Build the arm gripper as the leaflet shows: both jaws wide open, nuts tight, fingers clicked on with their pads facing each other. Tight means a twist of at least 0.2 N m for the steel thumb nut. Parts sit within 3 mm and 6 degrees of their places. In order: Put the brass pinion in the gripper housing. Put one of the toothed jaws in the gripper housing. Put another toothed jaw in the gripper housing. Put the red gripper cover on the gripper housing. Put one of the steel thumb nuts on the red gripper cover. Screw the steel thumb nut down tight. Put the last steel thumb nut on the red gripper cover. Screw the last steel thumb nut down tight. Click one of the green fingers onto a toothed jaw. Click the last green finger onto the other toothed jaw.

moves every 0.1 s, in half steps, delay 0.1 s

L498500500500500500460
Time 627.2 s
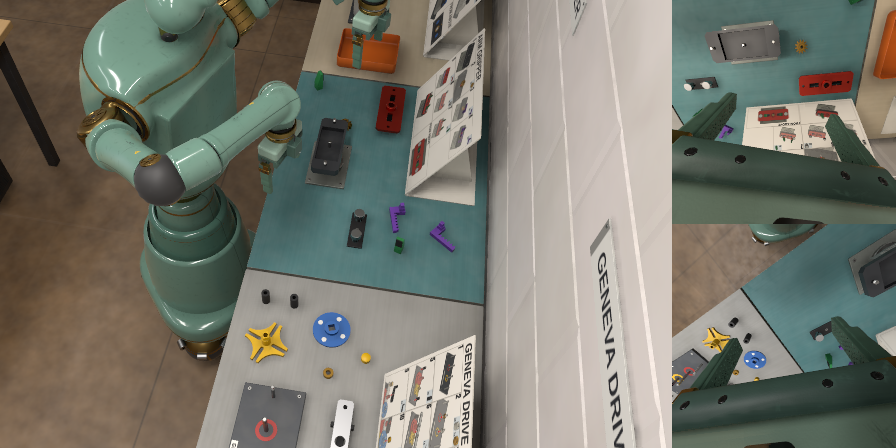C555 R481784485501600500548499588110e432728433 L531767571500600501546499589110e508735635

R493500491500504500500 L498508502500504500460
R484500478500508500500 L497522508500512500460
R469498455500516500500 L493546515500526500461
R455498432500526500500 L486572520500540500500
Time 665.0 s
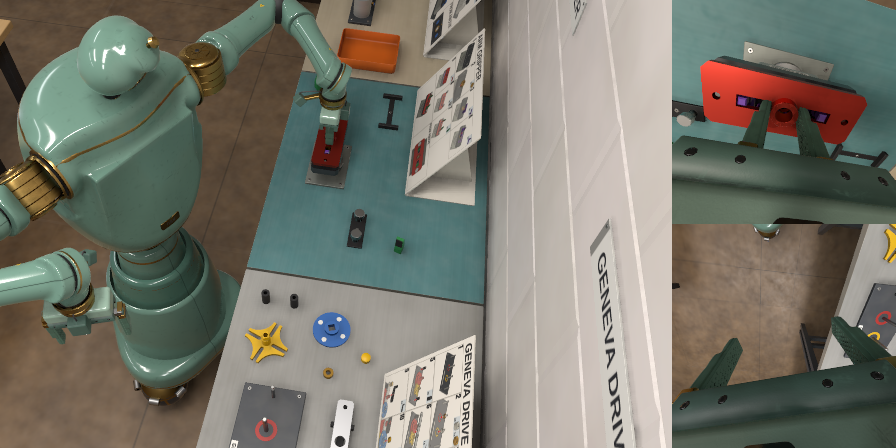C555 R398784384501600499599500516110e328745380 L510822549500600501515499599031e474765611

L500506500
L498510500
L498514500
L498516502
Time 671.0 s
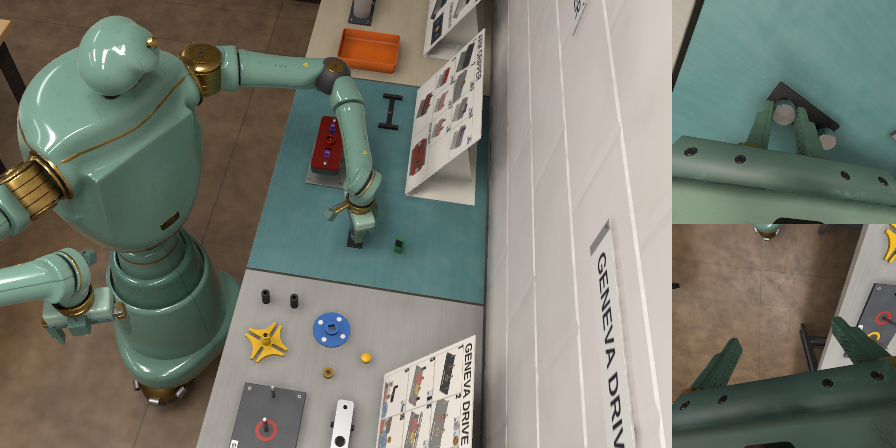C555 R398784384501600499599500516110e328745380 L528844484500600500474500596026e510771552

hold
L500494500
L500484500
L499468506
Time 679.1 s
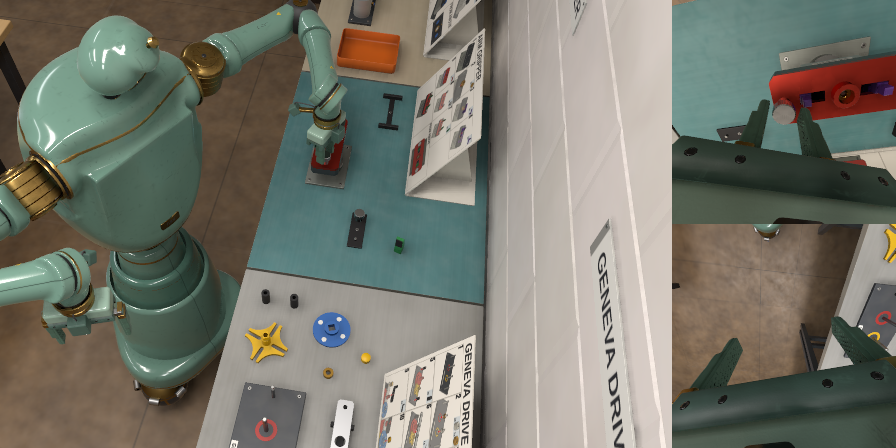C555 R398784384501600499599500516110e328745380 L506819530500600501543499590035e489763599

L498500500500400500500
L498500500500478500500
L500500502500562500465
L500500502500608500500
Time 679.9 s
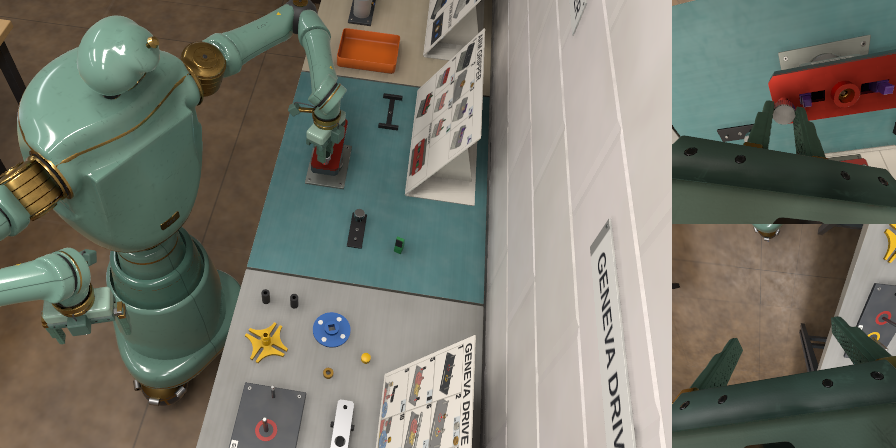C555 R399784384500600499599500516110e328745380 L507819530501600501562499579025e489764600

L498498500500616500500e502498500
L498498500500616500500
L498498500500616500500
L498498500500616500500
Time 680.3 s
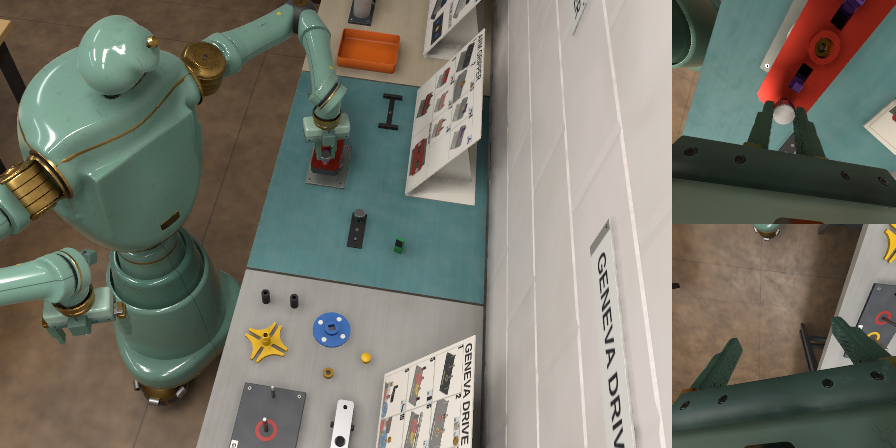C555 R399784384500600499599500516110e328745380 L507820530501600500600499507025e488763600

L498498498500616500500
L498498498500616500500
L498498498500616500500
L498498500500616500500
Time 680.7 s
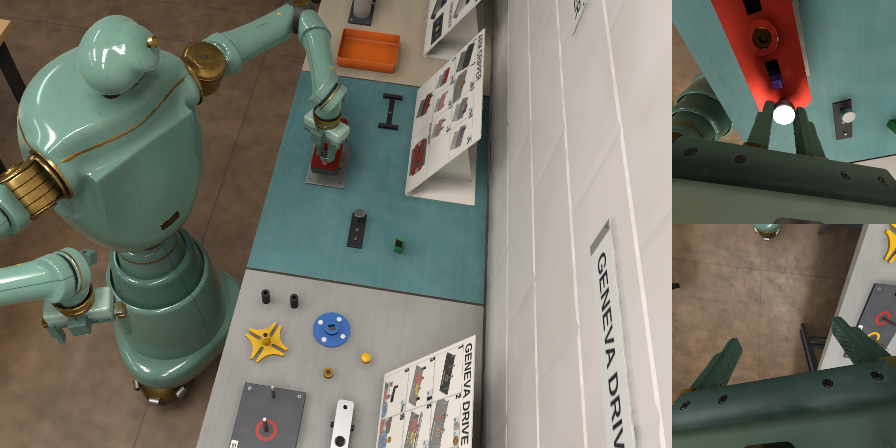C555 R399784384500600499599500516110e328745380 L508820530501600499572499430025e488763600

L498498500500616500500e502500500
L498498500500616500500e502500500
L498498500500618500500e504498500
L498498500500616500500
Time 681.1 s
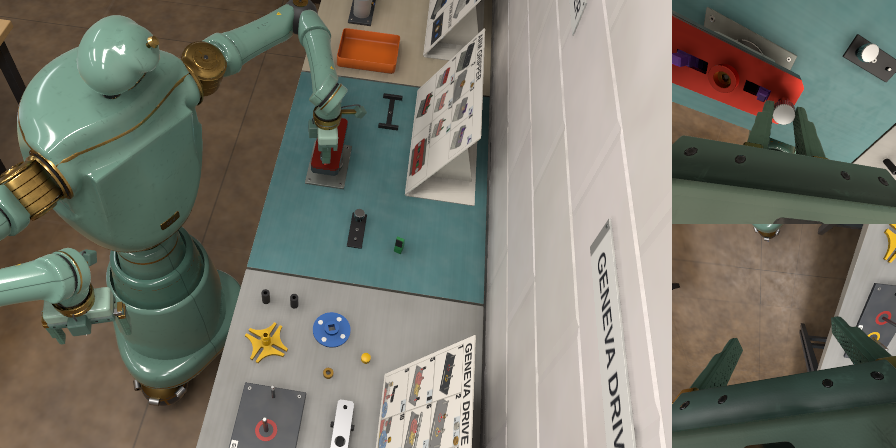C555 R399784384500600499599500516110e328745380 L508820529500600499497499400025e489764599

L498498500500616500500
L498498500500616500500
L498498500500608500500
L498498500500570500500
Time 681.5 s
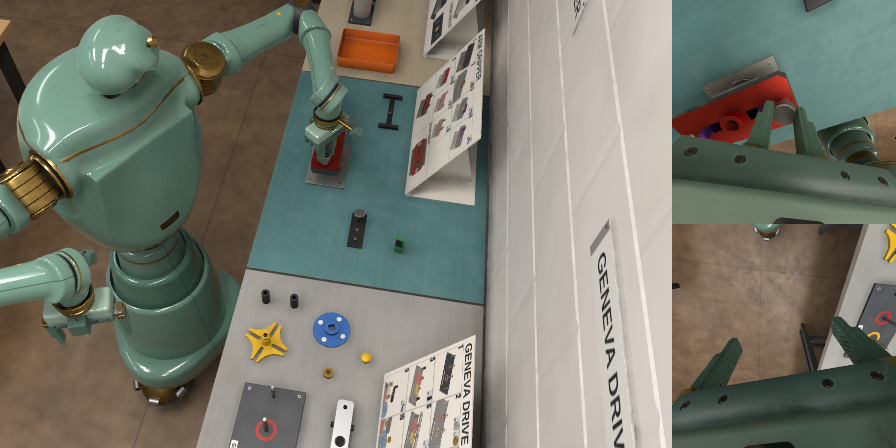C555 R399784384500600499599500516110e328745380 L508820529499600499423499436025e489763599

hold
hold
hold
L498498500500454500515
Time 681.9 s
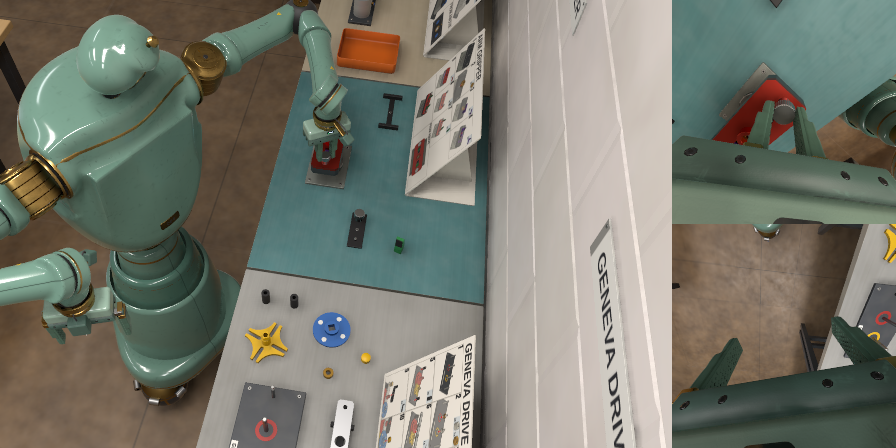C555 R399784384500600499599500516110e328745380 L508820529499600500407499462025e489764599

L498498500500408500510
L498500500500386500500
L500500502500384500500
L500500502500384500500
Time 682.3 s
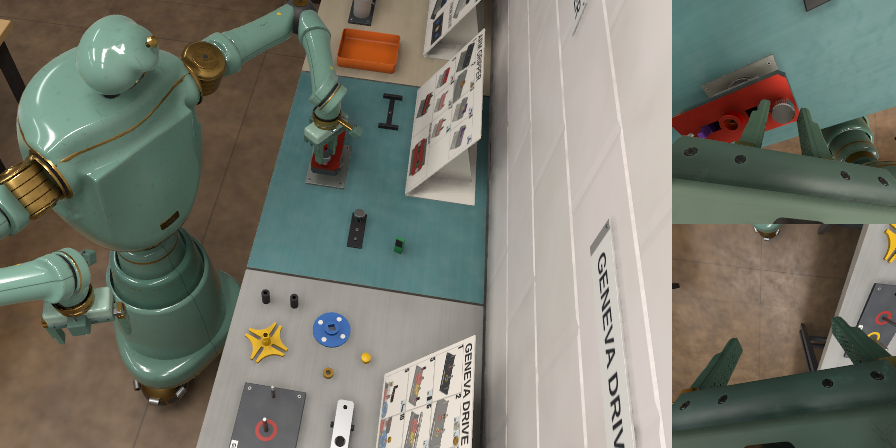C555 R398784384501600499599500516110e328745380 L508820529499600499439499421035e489764599

L500500500502382500500
L500500500502384500500
L500498500500384500500
L500498502500384500500
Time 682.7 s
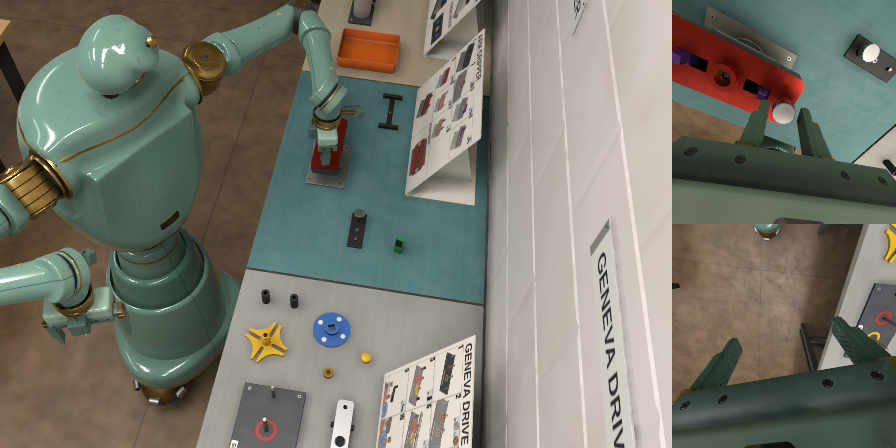C555 R398784384501600499599500516110e328745380 L508820529500600500518500402035e489764599

L500498502500384500500
L500500500500384500500
L500500500500386500500
L498500500500384500500
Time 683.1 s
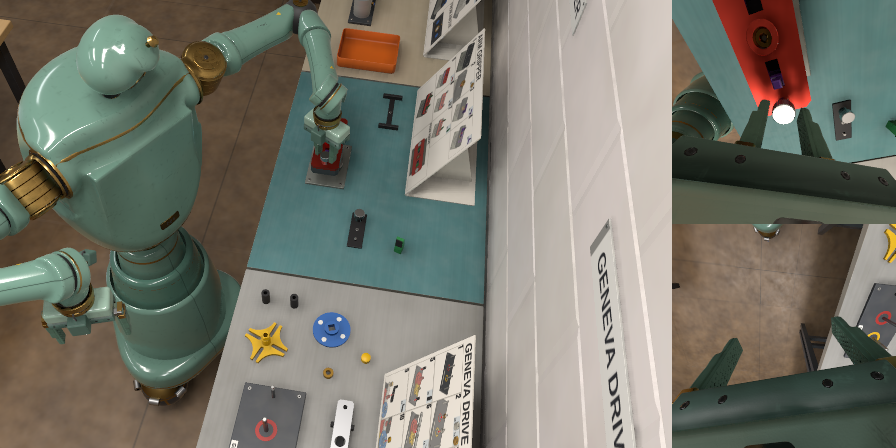C555 R398784384501600499599500516110e328745380 L508819530501600500585499448035e489764599

L498498500500384500500
L500498500500384500500
L500500500500384500500
L498500500500384500500
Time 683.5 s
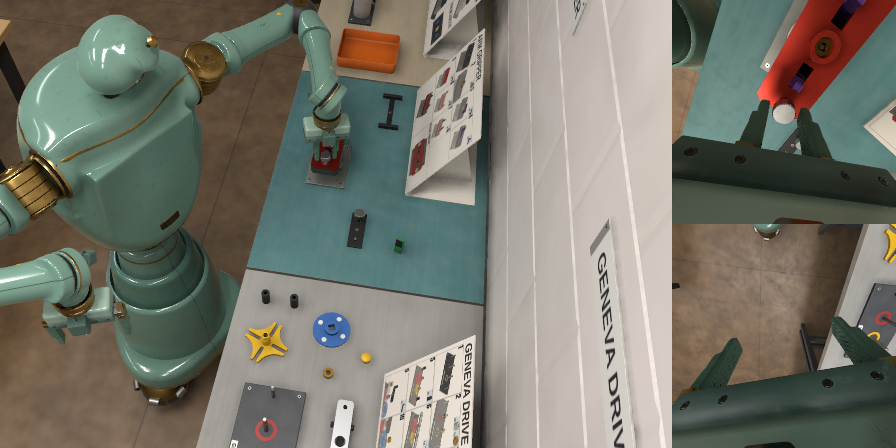C555 R398784384501600499599500516110e328745380 L507819530501600500596499528035e489764599

L498500500500384500500
L498498500500384500500
L500500500500384500500
L500500500500384500500
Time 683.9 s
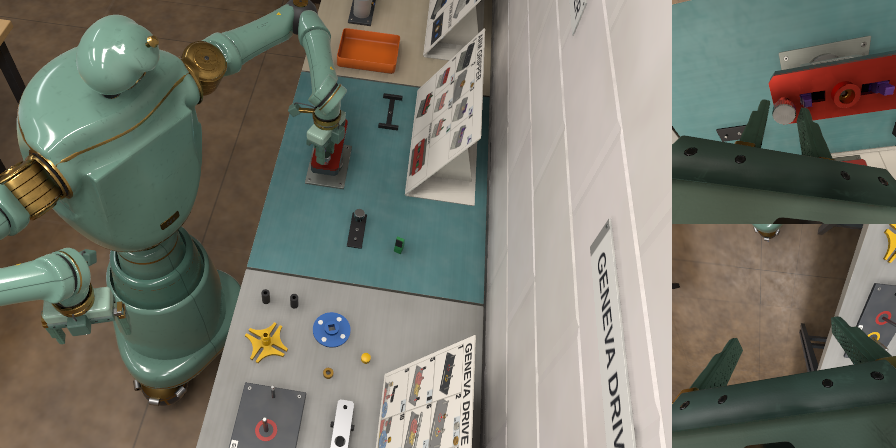C555 R398784384501600499599500516110e328745380 L506820530501600501543499590035e489764599

L500500500500398500500
L500498500498476500500
L500498500498562500465
L498500500500608500500
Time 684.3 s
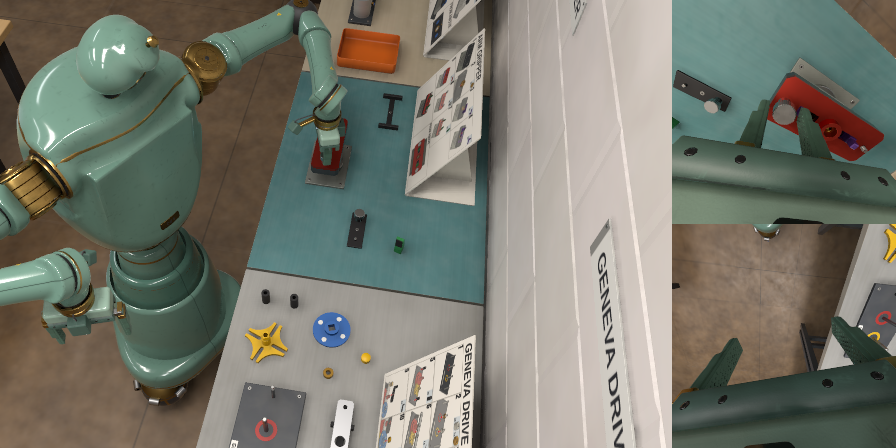C555 R398784384501600499599500516110e328745380 L507820529500600501486499599035e489764599

L498500500500616500500
L498500500500618500500
L498500500500616500500
L498500500500616500500
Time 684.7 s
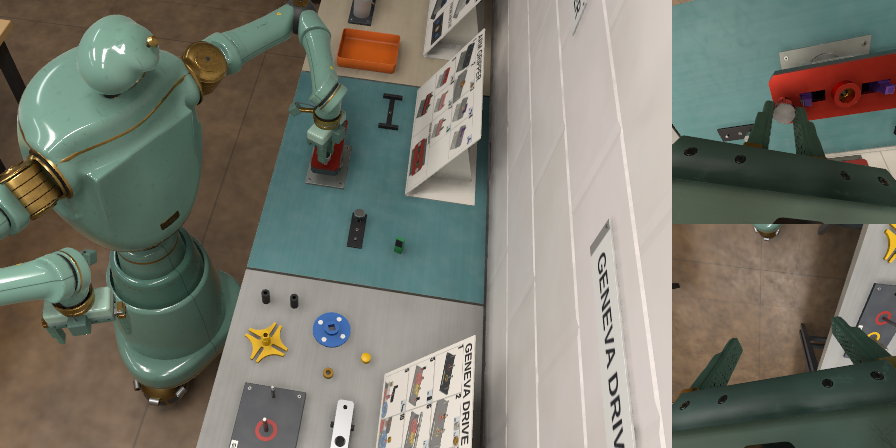C555 R399784384501600499599500516110e328745380 L507820530500600500562499579025e488764600

L498500500500616500500
L498500500500618500500
L498500500500616500500
L498500500500614500500
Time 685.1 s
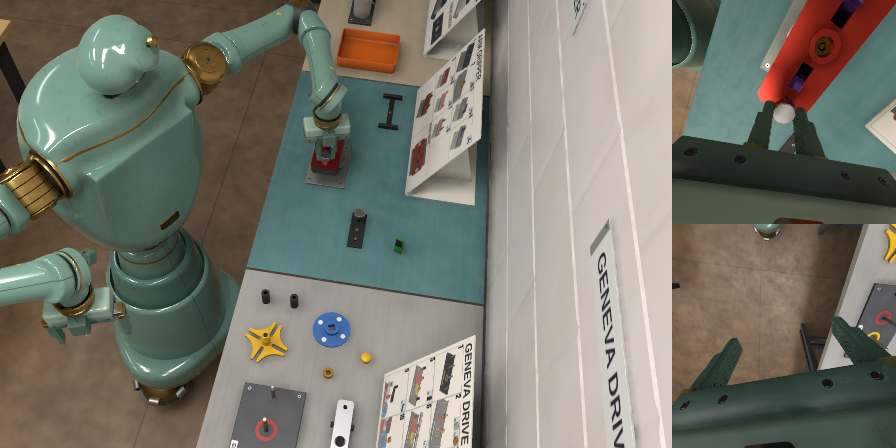C555 R398784384501600499599500516110e328745380 L507820530501600500600499506025e489764599

L498500500500616500500
L498500502500616500500
L498500502500616500500
L498500502500616500500
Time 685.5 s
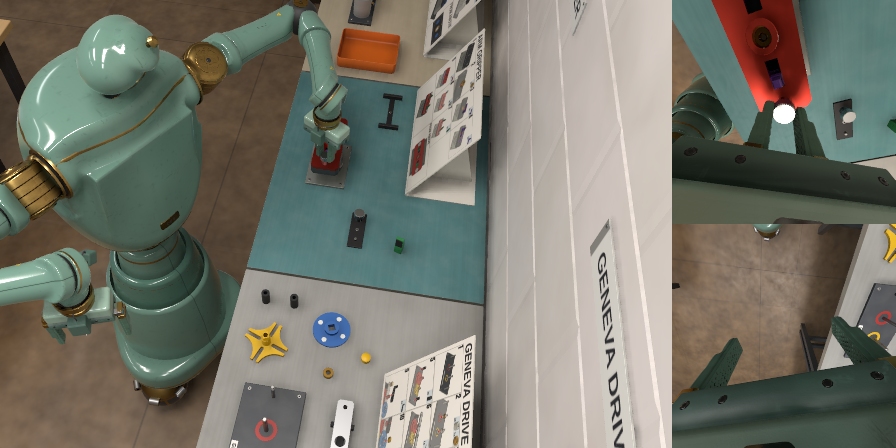C555 R398784384500600499599500516110e328745380 L508820530500600499572499430025e489764599

L498500500500616500500
L498500500500618500500
L500502500500618500500
L500502500500616500500
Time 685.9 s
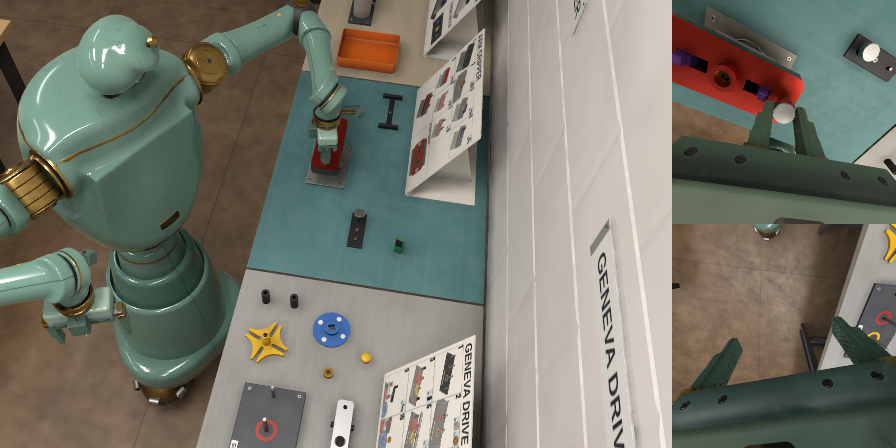C555 R399784384500600499599500516110e328745380 L508820529500600499496499400025e489764599

L500502500500616500500
L500502500500616500500
L500502500500600500500
L500500500500524500500
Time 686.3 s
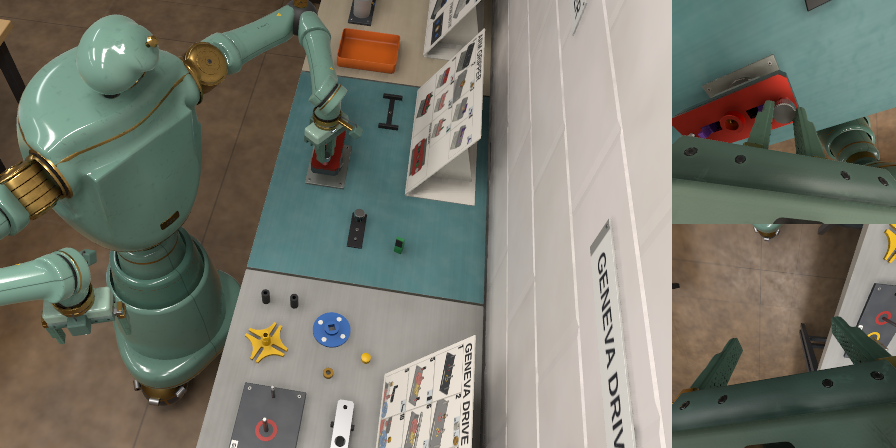C555 R398784384501600499599500516110e328745380 L508820529499600500424499436025e489764599

L500500500500438500514
L500500500500392500511
L500500500500384500500
L500500502500384500500
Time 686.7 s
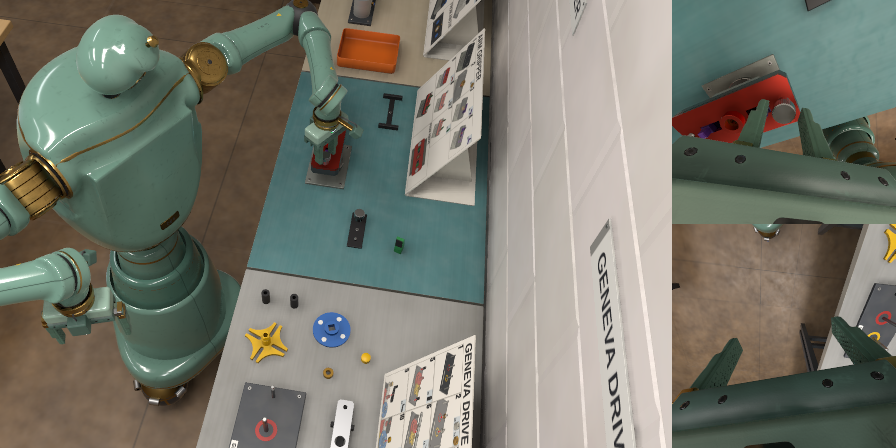C555 R398784384501600499599500516110e328745380 L508820529499600500439499421036e489765599

L500500502500384500500
L500500500500384500500
L498498500500384500500
L498498500500384500500
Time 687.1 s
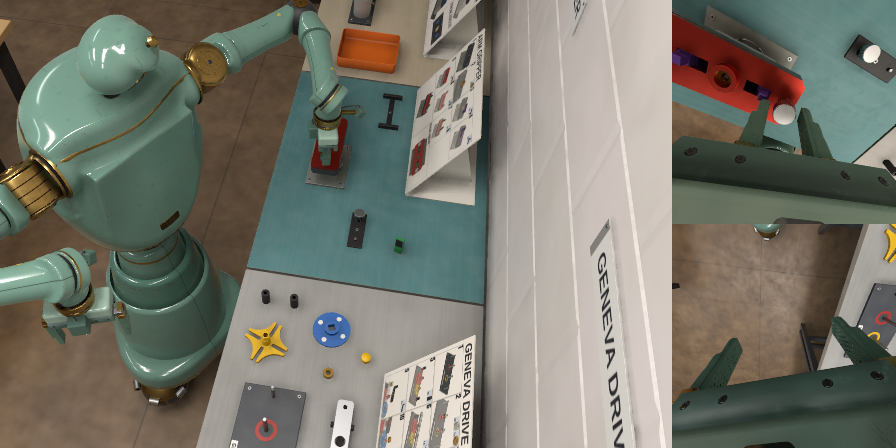C555 R398784384501600499599500516110e328745380 L508820530500600499518499402036e489764599

L500500500500384500500
L500500500500384500500
L500500500500384500500
L500500500502384500500
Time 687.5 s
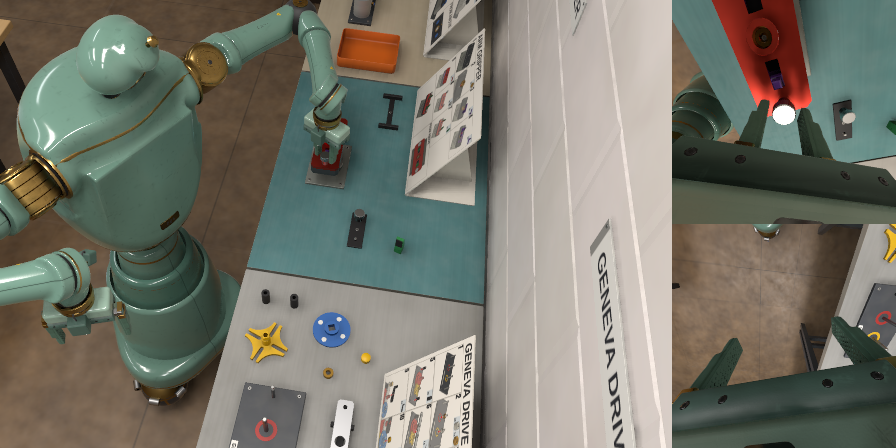C555 R398784384501600499599500516110e328745380 L508820530501600499585499448036e488764600

L500498500500386500500
L500498500500386500500
L498498502500384500500
L498500500500384500500
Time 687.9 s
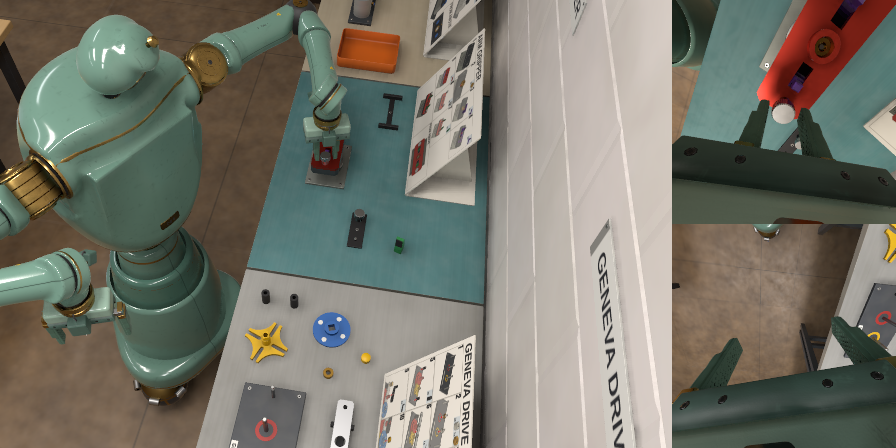C555 R398784384501600499599500516110e328745380 L507820530501600500596499528036e488764600

L500500500500384500500
L500500500500386500500
Re500500502 L500500500500384500500e500492500
L498500500500384500500
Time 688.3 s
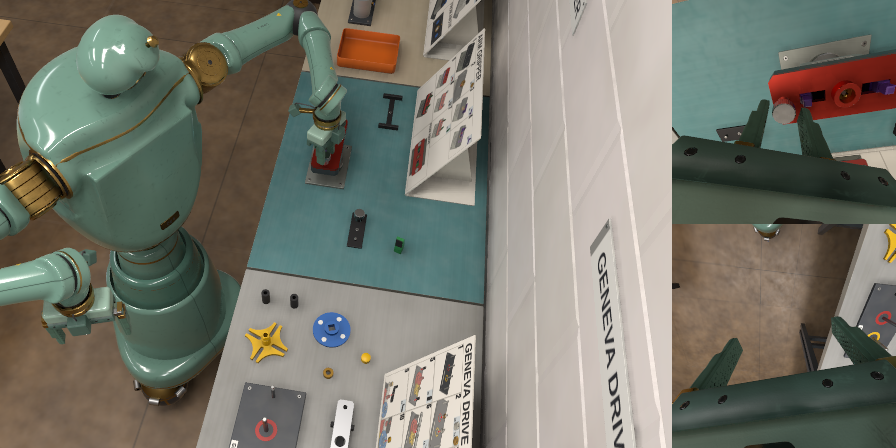C555 R398784384501600499599500516110e328745380 L507820530501600501544499590036e489764599

L500498500498390500500
L498500500498430500500
L500498500500472500500
hold
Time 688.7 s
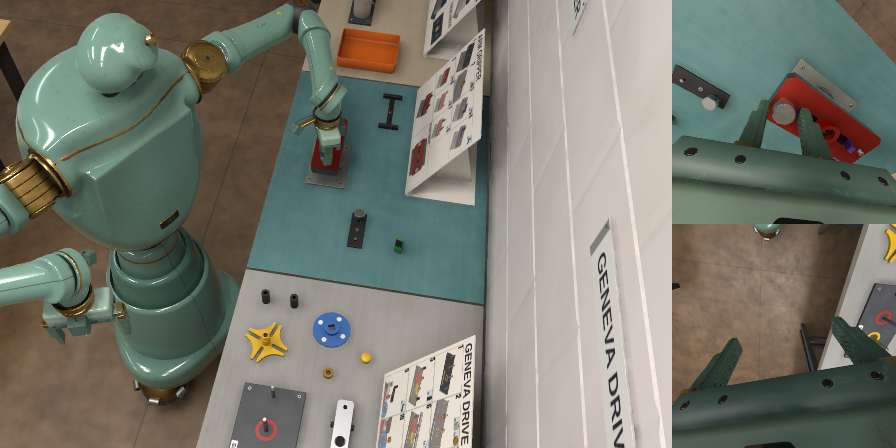C555 R398784384500600499599500516110e328745380 L507820529500600500474500597036e488763599

hold
L498500500500548500464
L498500500500594500500
L500500500500616500500
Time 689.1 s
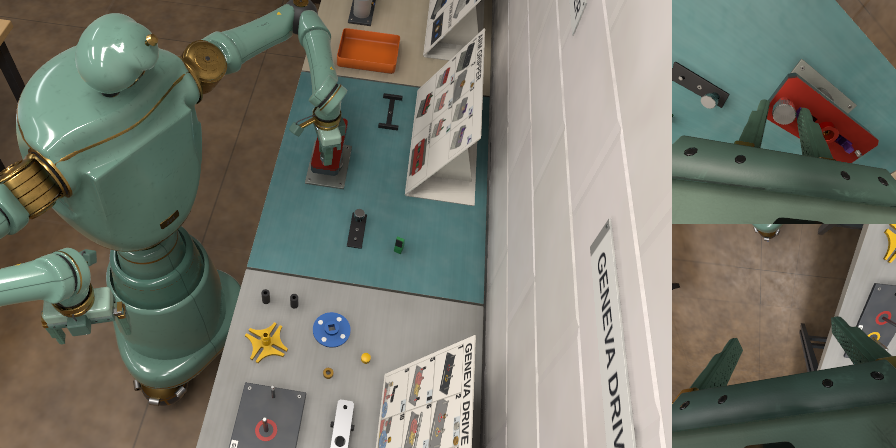C555 R398784384501600499599500516110e328745380 L506820529500600501483499599036e489764599

L500500500500614500500
L500500500500616500500
L498498500500616500500
L500498502500616500500
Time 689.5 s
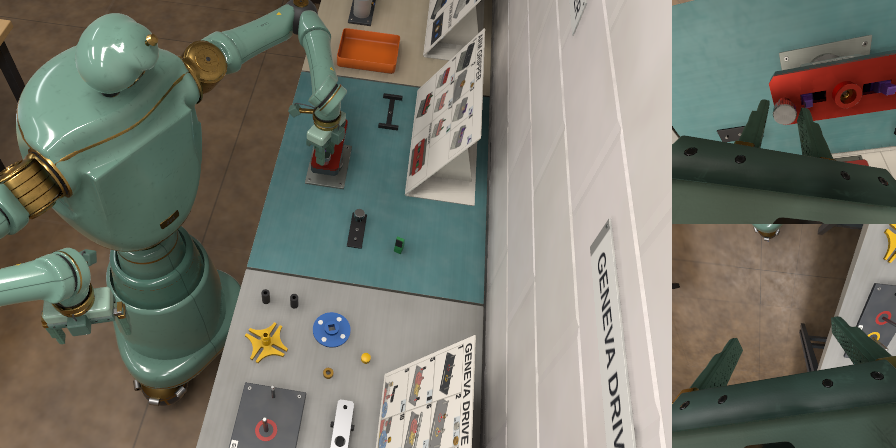C555 R398784384501600499599500516110e328745380 L507820530500600501562499579032e489764599

L498498500500616500500
L498498500500616500500
L500498500500616500500
L500498500500614500500
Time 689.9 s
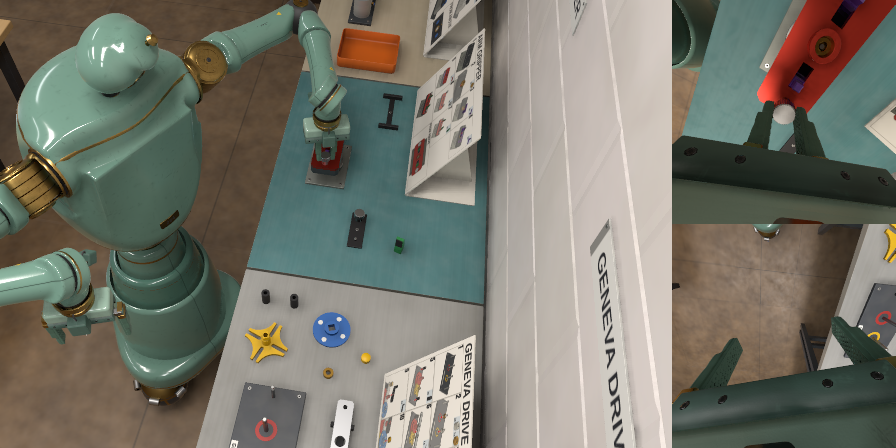C555 R398784384501600499599500516110e328745380 L507820530501600500600499506025e489764599

L500498500500616500500
L500498500500616500500
L500498500500616500500
L500498500500616500500
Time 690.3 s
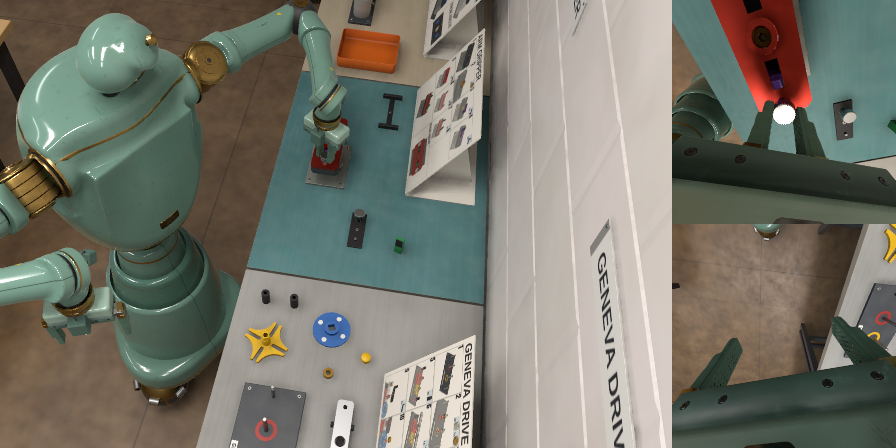C555 R398784384501600499599500516110e328745380 L508820530501600499572499430025e489764599

L500498500500618500500
L500498500500616500500
L500498500500616500500
L500498500500616500500
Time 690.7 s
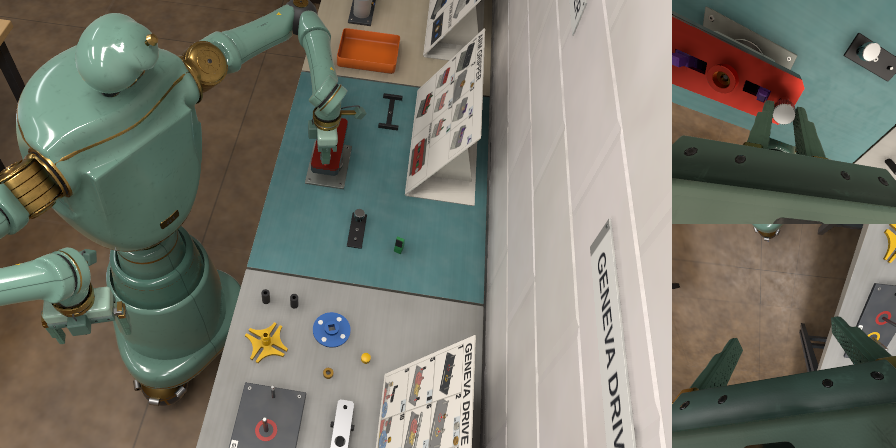C555 R398784384501600499599500516110e328745380 L508820529500600499496499400025e489764599

L500498500500616500500
L500498500500616500500
L500498500500600500500
L500498500500522500500
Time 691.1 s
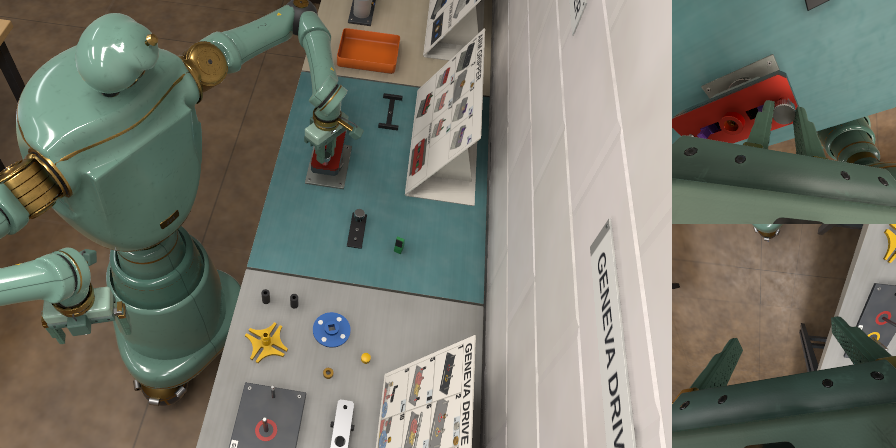C555 R398784384501600499599500516110e328745380 L508820529499600500423499436025e489764599

L500498500500440500514
L500498500500394500510
L498498500500384500500
L498500500500382500500
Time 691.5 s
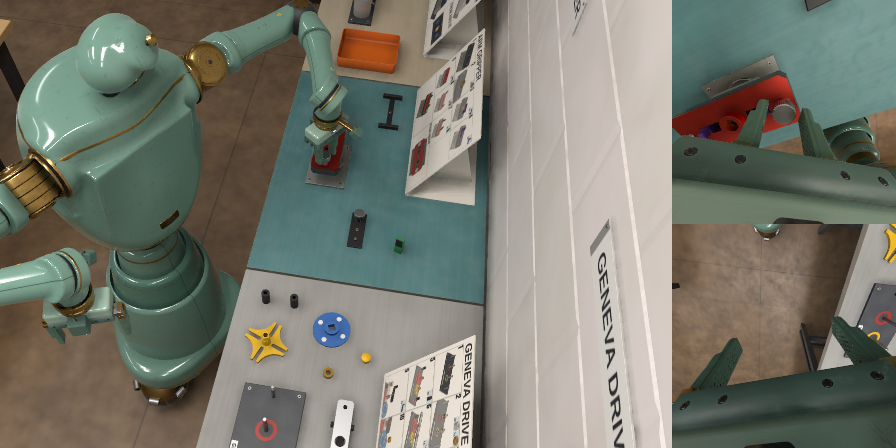C555 R398784384501600499599500516110e328745380 L508820529499600500439499421035e489764599

L498500500500384500500
L498498502500384500500
L498498502500384500500
L500500500500384500500
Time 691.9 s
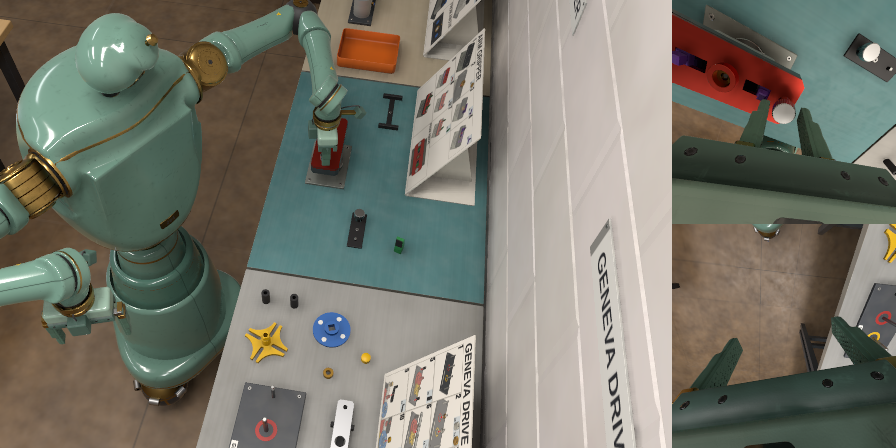C555 R398784384501600499599500516110e328745380 L508820530500600499518499402035e488764600

L500500498500384500500
L500500500502384500500
L500500500502384500500
L500500500500384500500
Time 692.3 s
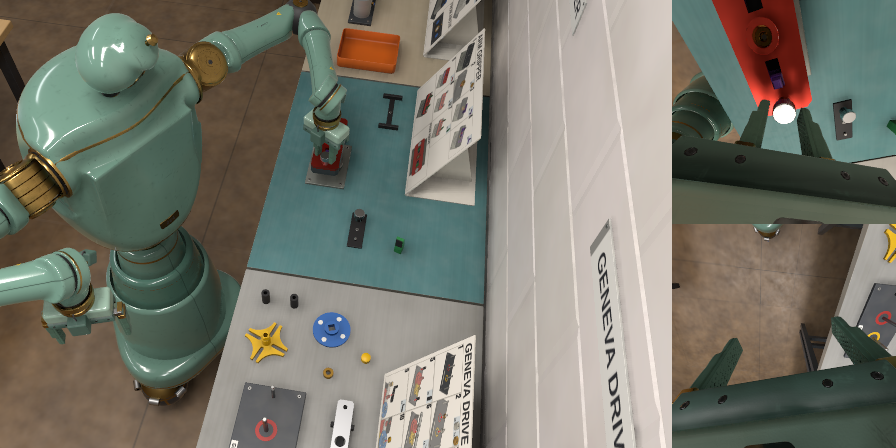C555 R398784384501600499599500516110e328745380 L507820530501600500585499447035e488764599

L500500500500384500500
L500498500500384500500
L500498500500384500500
L500498500500384500500
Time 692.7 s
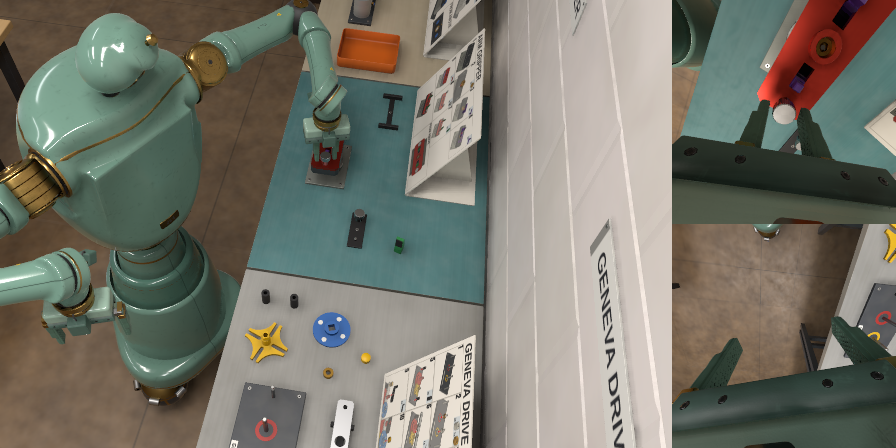C555 R398784384501600499599500516110e328745380 L507820530501600501596499528035e489764599

L500500500500384500500
L500500500500384500500
L498500500500386500500
L498500502500384500500
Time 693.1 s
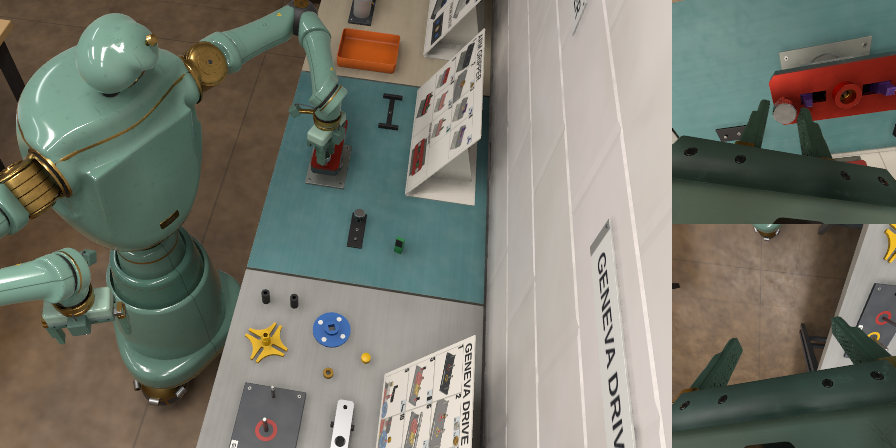C555 R398784384501600499599500516110e328745380 L507820529500600501543499590035e489764599

L500500502500384500500
L500500500500384500500
L500498500500398498500
L500498500500476498500
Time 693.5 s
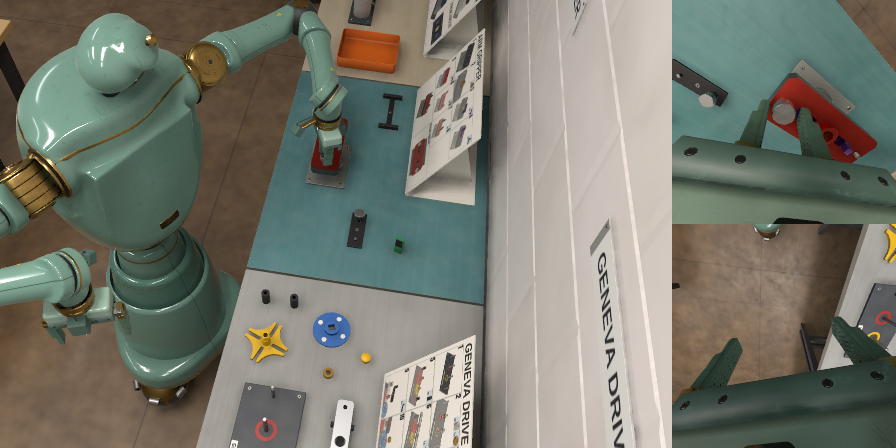C555 R398784384501600499599500516110e328745380 L507820529499600501462499593035e489764599

L500500500498562500465
L498500500500606500500
L498500500500616500500
L498500500500616500500
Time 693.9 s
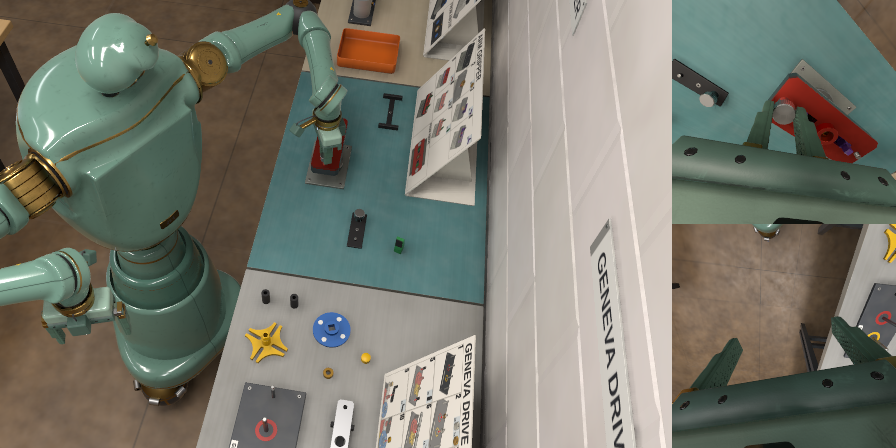C555 R398784384501600499599500516110e328745380 L507820529500600501482499598025e489764599

L498500500500618500500
L498500500500618500500
L498500500500616500500
L498500500500616500500
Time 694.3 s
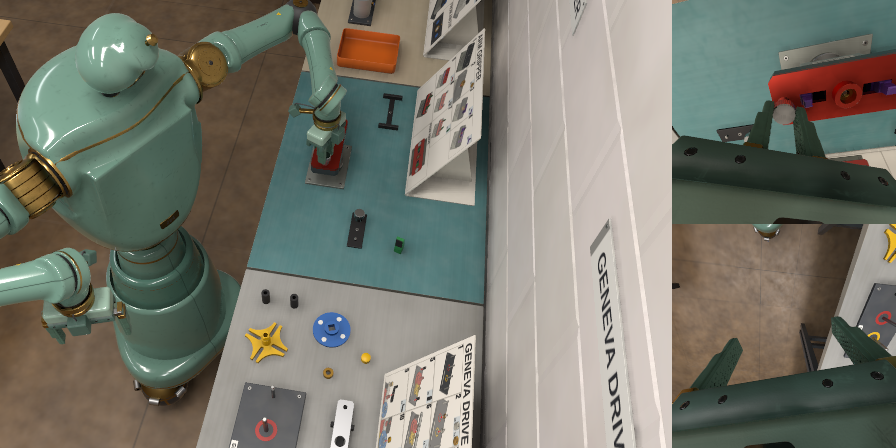C555 R398784384501600499599500516110e328745380 L507820530501600500562499579025e488764600

L498500500500616500500
L498500500502616500500
L498498500502618500500
L498498500500616500500
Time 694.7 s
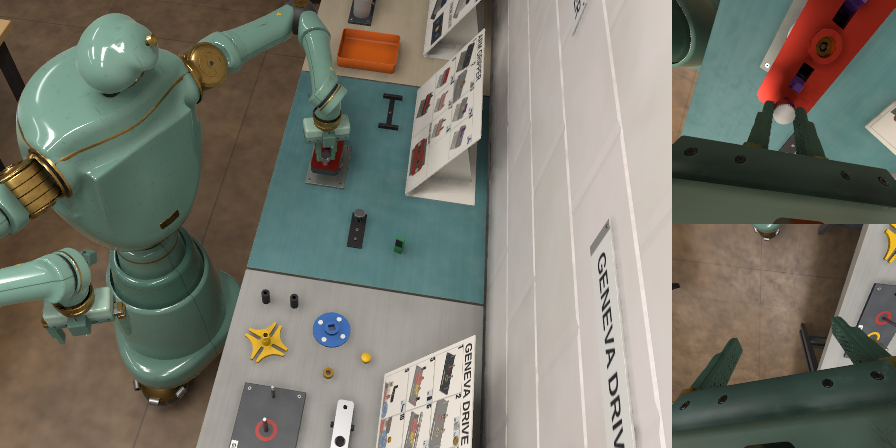C555 R398784384500600499599500516110e328745380 L507820530501600500600499507025e488764599

L498498500500616500500e500494502
L500498500500614500500
L500498500500616500500
L500498500500616500500
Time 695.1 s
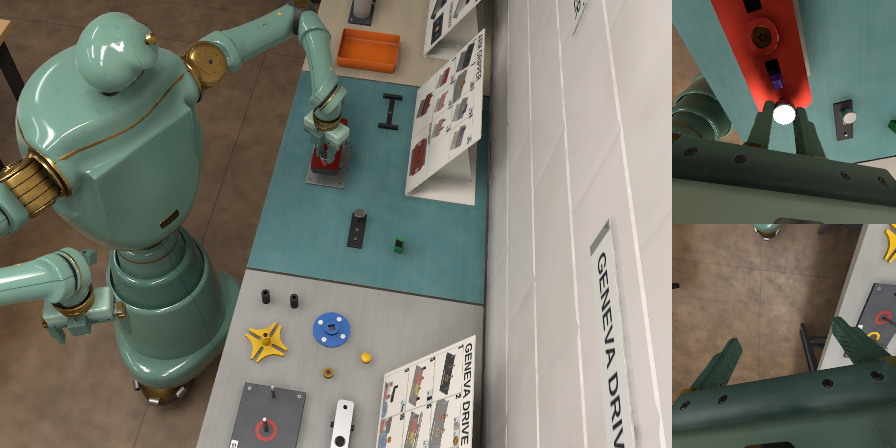C555 R399784384501600499599500516110e328744380 L508820530501600500572499431025e489764599

L500498500500616500500
L500498500500618500500
L500498500500618500500
L500498500500616500500
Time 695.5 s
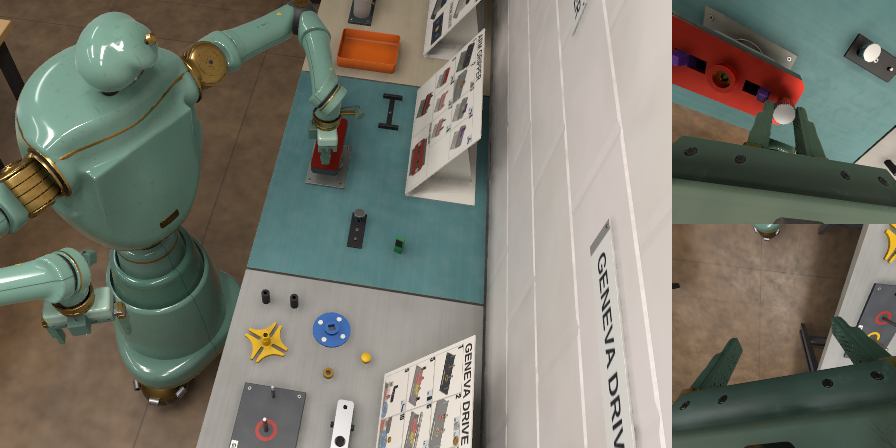C555 R398784384501600499599500516110e328744380 L508820529500600499497499400025e488764599

L500498500500616500500
L500500500500616500500
L500500500500608500500
L500500500500570500500
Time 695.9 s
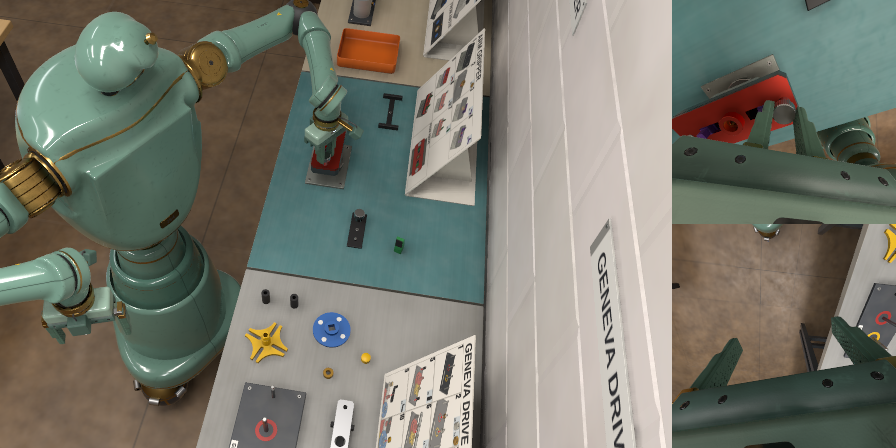C555 R398784384501600499599500516110e328744380 L508820529499600500424499436025e489764599

L500500500500528500500
hold
hold
L500498500500454500515
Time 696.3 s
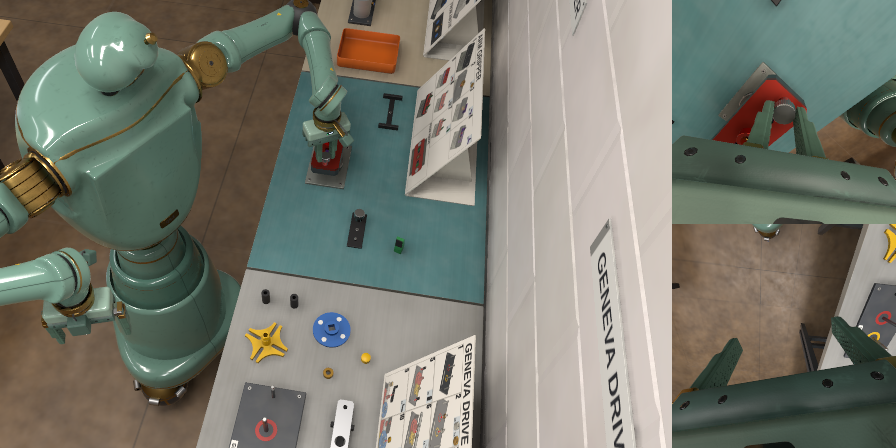C555 R398784384501600499599500516110e328744380 L508820529499600500407499462025e489764599

L500498500500406500510
L500500500500384500500
L498500500500384500500
L498500500500384500500
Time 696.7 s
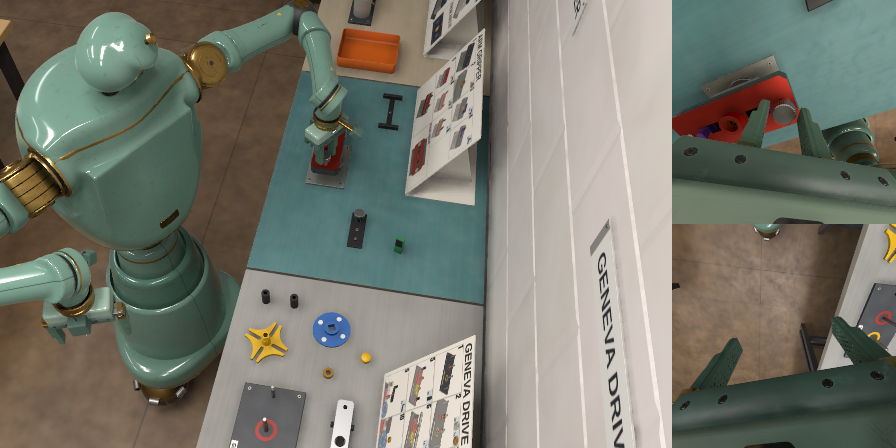C555 R398784384501600499599500516110e328744380 L508820529499600499439499421035e489764599

L498500500500384500500
L500498500500384500500
L500498500500384500500
L500498500500384500500
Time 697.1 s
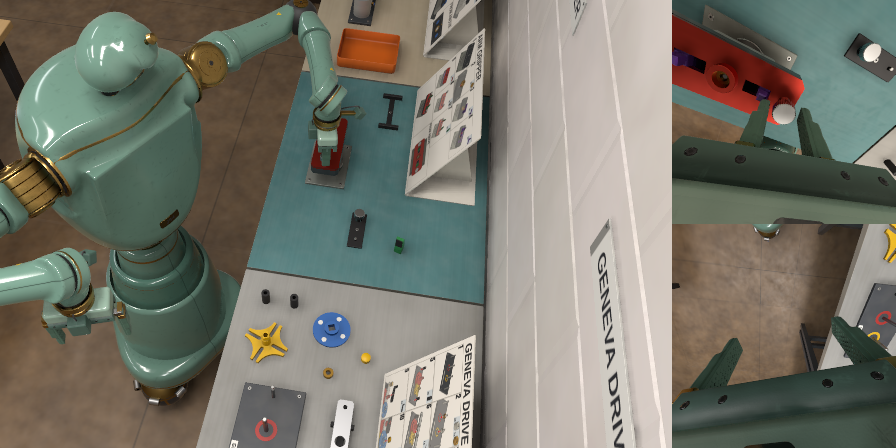C555 R398784384501600499599500516110e328744380 L508820530500600499518499402035e488764599

L500500500500384500500
L500500500502384500500
L500498500502384500500
L498498500500384500500
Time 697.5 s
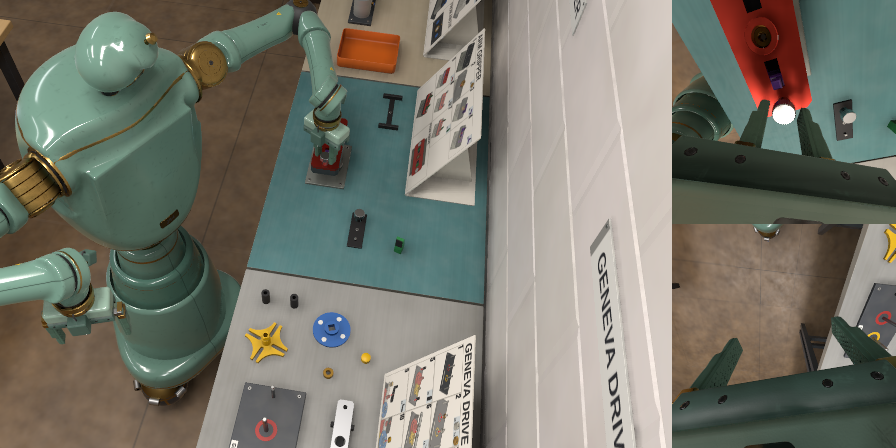C555 R398784384501600499599500516110e328744380 L508820530501600500585499447035e489764599

L498500500500384500500
L500500502500384500500
L500500500500384500500
L500500500500384500500
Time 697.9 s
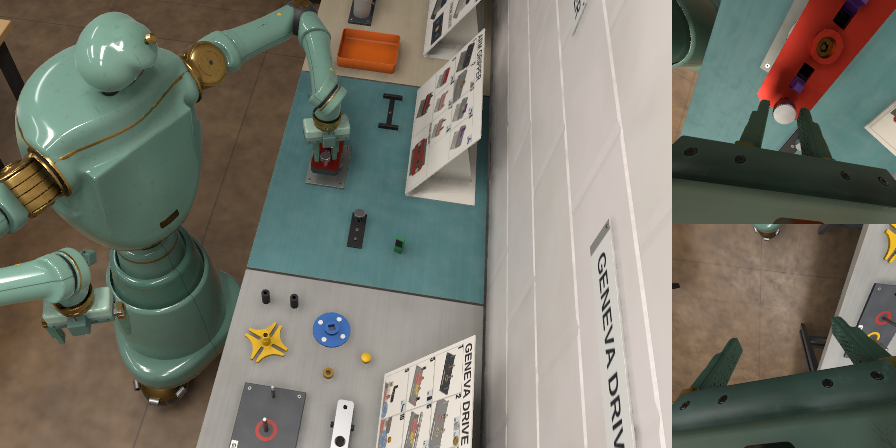C555 R398784384501600499599500516110e328744380 L507820530501600500596499528035e489764599

L498500500500384500500
L498500500500384500500
L498498500498384500500
L498498500498384500500
